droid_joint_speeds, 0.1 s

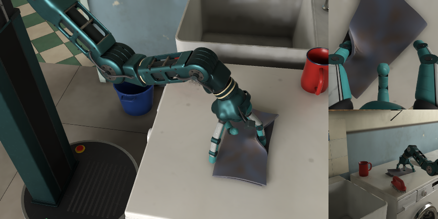R joints 16 41 73 9 -72 158, 644 -165 15, 5 -11 -99, -100 -6 -4, 109, tips 0 -82 152, 73 42 152, 19 -11 99. Torso joints 615. Camera 672 -850 807, -20 68 -70, 97 22 -7

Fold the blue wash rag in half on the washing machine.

[0.13, -0.16, 0.33, 0.30, -0.29, -0.32, 0.27, 0.000, 0.000, 0.000, 0.000, 0.000, 0.000, 0.000, 0.000, 0.000, 0.000]
